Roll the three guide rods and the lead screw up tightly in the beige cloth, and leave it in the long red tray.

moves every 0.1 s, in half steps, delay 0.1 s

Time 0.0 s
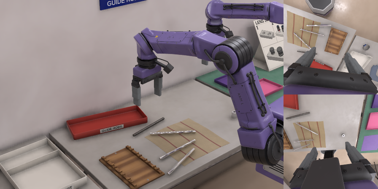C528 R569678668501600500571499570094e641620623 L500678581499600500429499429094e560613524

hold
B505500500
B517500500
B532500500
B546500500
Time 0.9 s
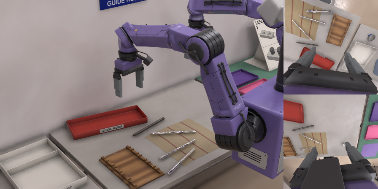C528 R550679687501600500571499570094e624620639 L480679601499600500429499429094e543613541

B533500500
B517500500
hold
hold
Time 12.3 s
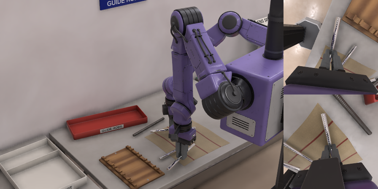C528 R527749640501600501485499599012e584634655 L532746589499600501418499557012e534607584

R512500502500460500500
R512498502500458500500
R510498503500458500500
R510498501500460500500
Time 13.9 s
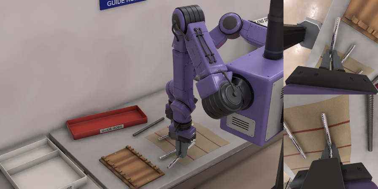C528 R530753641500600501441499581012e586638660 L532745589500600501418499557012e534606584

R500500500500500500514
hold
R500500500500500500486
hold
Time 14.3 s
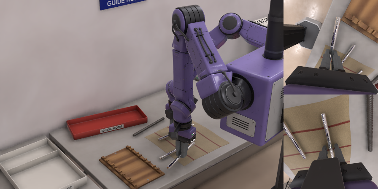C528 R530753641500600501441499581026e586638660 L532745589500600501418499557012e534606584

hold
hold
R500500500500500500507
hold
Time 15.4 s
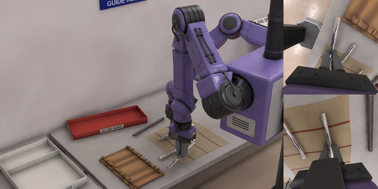C528 R531752641500600501441499581019e586637660 L532745589500600501418499557012e534606584

R500470500
R500468500500500500504
R506468502
R512466507
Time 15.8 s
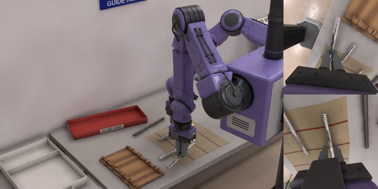C528 R531748641500600501441499581023e587635661 L532745589500600501418499557012e534606584

R527468520
R542470530
R559476545
R570480554500500500503e555464541
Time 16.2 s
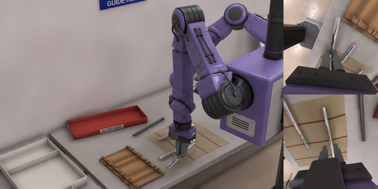C528 R535742644500600501441499581023e591629663 L532745589500600501418499557012e534606584

R578486563e561472546
R582494567
R585500567
R584502565500500500503
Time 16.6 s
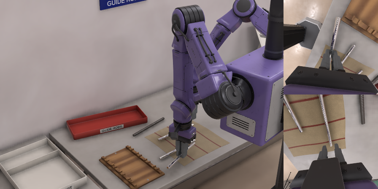C528 R549740655500600501441499581026e601623670 L532745589500600501418499557012e534606584

R582500561
R577502557
R571502552e559492529
R564504546500500497503e553498527
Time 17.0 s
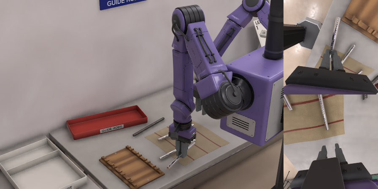C528 R562741665499600501441499581029e612619676 L532745589500600501418499557012e534606584

R552504538e546500523
R541502529
R526502519
hold
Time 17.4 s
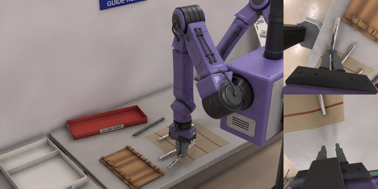C528 R571741672500600501441500581032e620619680 L532745589500600501418499557012e534606584

hold
hold
hold
hold
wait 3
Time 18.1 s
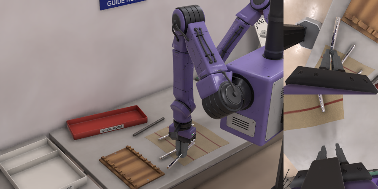C528 R572741673501600501441500581032e621619680 L532745589500600501418499557012e534606584

Le507500504
Le510500503
Le512500505
Le512500505
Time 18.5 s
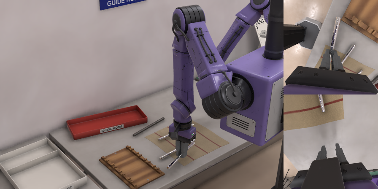C528 R572741673501600501441500581032e621619680 L532745589499600501418499557012e535606584

Le513500506
Le515500507
L502498504500502500500e515500504
L504498514500504500500e512500505
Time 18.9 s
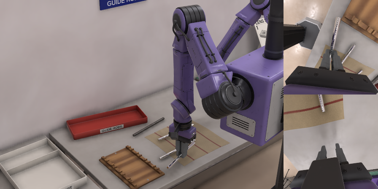C528 R572741673501600501441500581032e621619680 L532745589499600501418499557012e535606584

L504498527500506500500e506500502
L505498541500508500500e491502498
L505498554500510500500
L505498562500512500500
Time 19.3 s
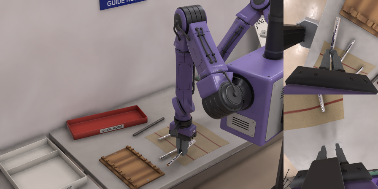C528 R572741673501600501441500581032e621619680 L533745595500600501421499561012e535607584

L506496570502512501500
L508496575503514500500
L508496577503514500500
L508498580501516498500
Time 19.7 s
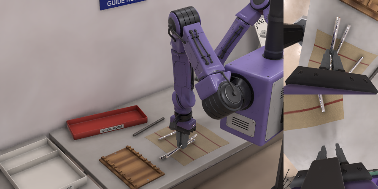C528 R572741673501600501441499581032e621619680 L534744607499600501426499567012e530609584

L505500580500516500500
L504500579500516500500
L504502576500514500500
L502504575500514500500
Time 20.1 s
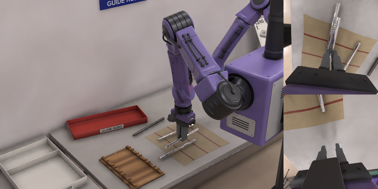C528 R572741673501600501441500581032e621619680 L535745619500600501432499573012e526613585

L502506569501512498500
L500508562503512500500
L497508553503510500500
L496508541502508501500
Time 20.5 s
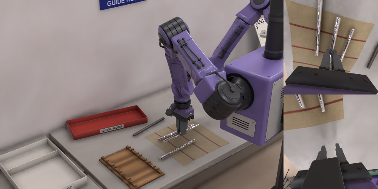C528 R572741673501600501441500581032e621619680 L535746632500600501438499578012e523620589

L497506529500506500500
hold
hold
hold
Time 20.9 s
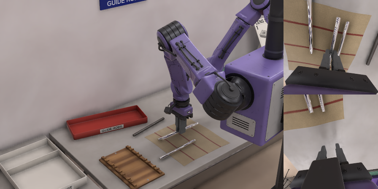C528 R572741673501600501441500581032e621619680 L534747636500600501440499580012e522623590

hold
L500502500
L500506500
L500512500
L500516500
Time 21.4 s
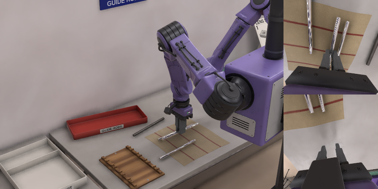C528 R572741673501600501441500581032e621619680 L534748636500600501440499580012e522623590

L498520499
L498518499
L500516500
L500512500
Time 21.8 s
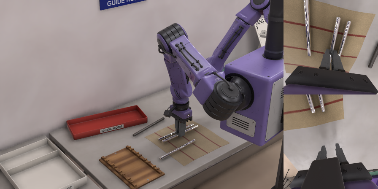C528 R572741673501600501441500581032e621619680 L534751636500600501440499580012e522626591

hold
L499504502500500500514
hold
L500500500500500500505
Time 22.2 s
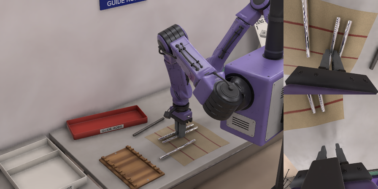C528 R572741673501600501441499581032e621619680 L534753636500600501440499580026e522627592

hold
hold
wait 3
L500492500
L500482500
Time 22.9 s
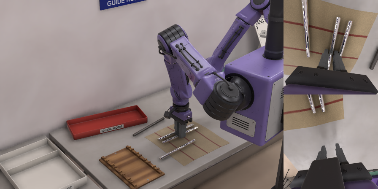C528 R572741673501600501441500581032e621619680 L534752636500600501440499580019e522627592

L500474500
L500474500500500500505
L500474494
L497474485500498500500
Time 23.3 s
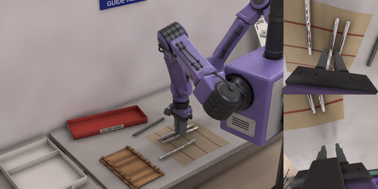C528 R572741673501600501441500581032e621619680 L534748636500600501440499580024e522624591

L495476469e492472478
L492478454500496500500e492468472
L489484438e493466471
L487488429500496500505e498464472
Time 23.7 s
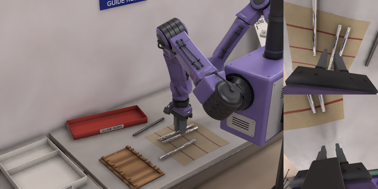C528 R572741673501600501441500581032e621619680 L533744631500600502439499579024e521620587

L486496423500496500500e501466474
L488502422500496500505
L488508427498496499500
L489514436497496500500
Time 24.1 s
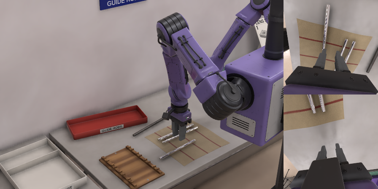C528 R572741673501600501441500581032e622619680 L531744616500600502437498578030e522613582

L492518451
L494522466
L499520483500498500500
L502520491500500500505
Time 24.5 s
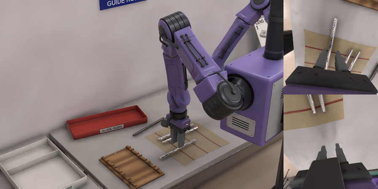C528 R572741673501600501441500581032e622619680 L529747610500600501436499577030e523613583

L503520497
L501522498
L500520500500500500497
L499518502
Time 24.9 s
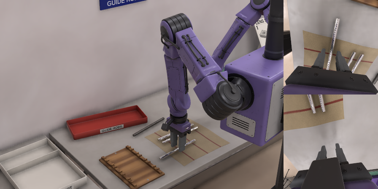C528 R572741673501600501441500581032e622619680 L530751609500600501436499577032e525616587

L499512502
hold
hold
hold
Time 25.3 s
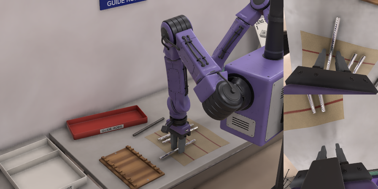C528 R572741673501600501441500581032e622619680 L530753609500600501436499577032e525617588

L500500500500500500484
hold
hold
hold
L500498500500500500490
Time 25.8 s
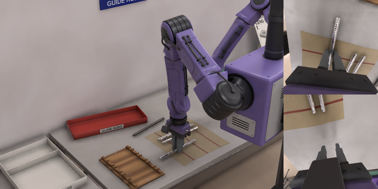C528 R572741673501600501441500581032e622619680 L530753609500600501436499577016e525617588

hold
hold
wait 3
L500494500
L500488500
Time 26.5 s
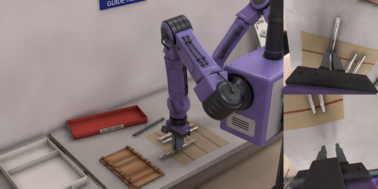C528 R572741673501600501441500581032e622619680 L530753609500600501436499577012e525617588

L501482498
L501482498
L503482505
L507482514
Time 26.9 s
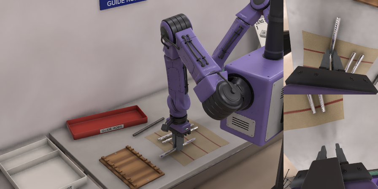C528 R572741673501600501441500581032e622619680 L530750609500600501436499577012e525614586

L512484526500502500500
L517486538
L520490548500504500500
L523494553500504500500
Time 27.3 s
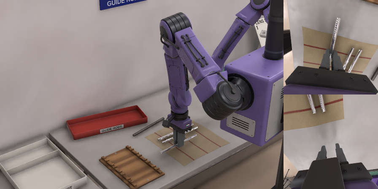C528 R572741673501600501441500581032e622619680 L531748613500600501437499577012e524614585

L523498556
L525500557500504500500
L525502555501504498500
L520506551
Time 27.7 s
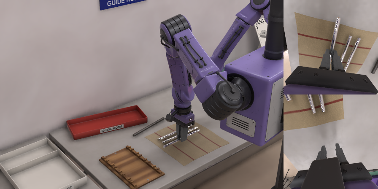C528 R572741673501600501441500581032e622619680 L536747623500600501438499579012e525618588

L515510538503504500500
L510512529
L507512516
L504510508500500500500
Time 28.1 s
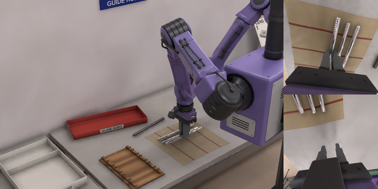C528 R572741673501600501441500581032e622619680 L538749630500600502440499580012e525621591

L500510503
L500512500
L501512498
L501510498
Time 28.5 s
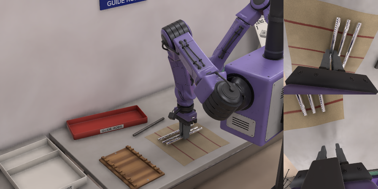C528 R572741673501600501441500581032e622619680 L538751631500600501440499580012e526623592

hold
L500502500500500500514
hold
L498500499500500500494
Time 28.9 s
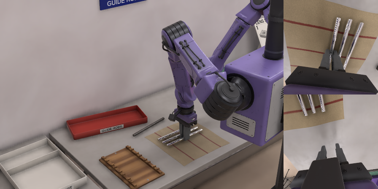C528 R572741673501600501441500581032e622619680 L539752631500600501440499580026e526624593

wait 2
L500500500
hold
L500492500
L502482501
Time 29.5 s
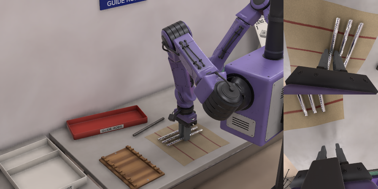C528 R572741673501600501441500581032e622619680 L538752631500600502440499580019e526624593

L500474500
L500474500
L501482498
hold
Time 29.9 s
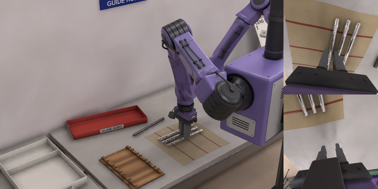C528 R572741673501600501441500581032e622619680 L538749631500600502440499580019e525621590

hold
hold
L496500505500500500511
L492500509500500500532
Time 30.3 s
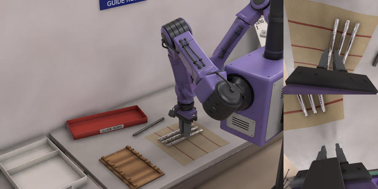C528 R572741673501600501441500581032e622619680 L539748631500600501440499580024e525621590

L488500514
L486500517500500500521
L483500520
L485500521500500500512
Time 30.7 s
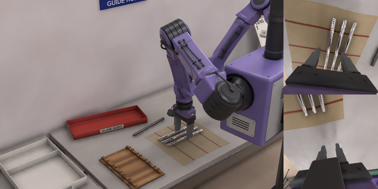C528 R572741673501600501441500581032e622619680 L537748633500600501440499580073e523622590

L486502520
L489500517
hold
L496500505
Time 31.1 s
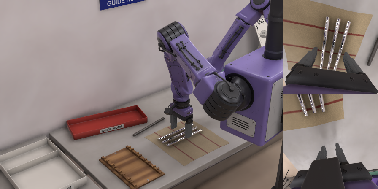C528 R572741673501600501441500581032e622619680 L534748636500600501440499580085e522624590

L500504500
L498510499e495512503
L498516499
L498520499
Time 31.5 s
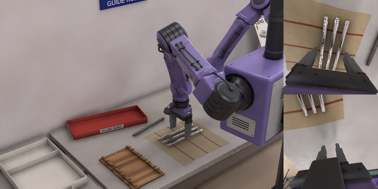C528 R572741673500600501441499581032e622619680 L534749637500600501440499580085e521625591

L500520500
L501518498
hold
hold
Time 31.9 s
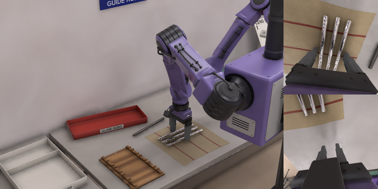C528 R572741673501600501441500581032e622619680 L534752636500600501440499580085e521627592

hold
L501500498500500500492
hold
hold
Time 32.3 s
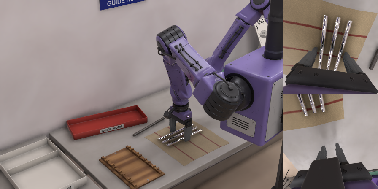C528 R572741673501600501441500581032e622619680 L534753636500600501440499580077e522627592

hold
L500500500500500500494
hold
L500500500500500500495
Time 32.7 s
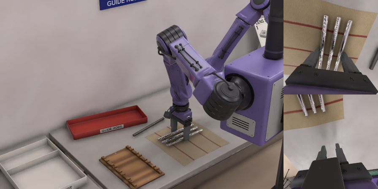C528 R572741673501600501441500581032e622619680 L534753636500600501440499580071e522627592

L500498500
L500496500500500500495
L500494500
L500492500500500500495
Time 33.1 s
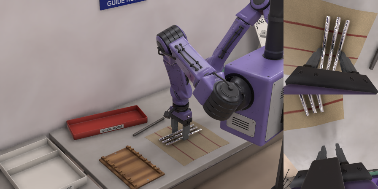C528 R572741673501600501441500581032e622619680 L534752636500600501440499580061e522627592

hold
L500494500500500500495
L500496500
L500494500500500500495
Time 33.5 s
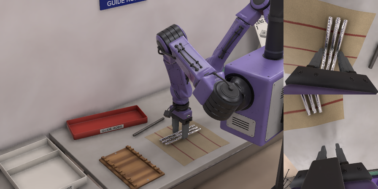C528 R572741673501600501441500581032e622619680 L534751636500600501440499580051e521626591

hold
hold
hold
L500500500500500500495
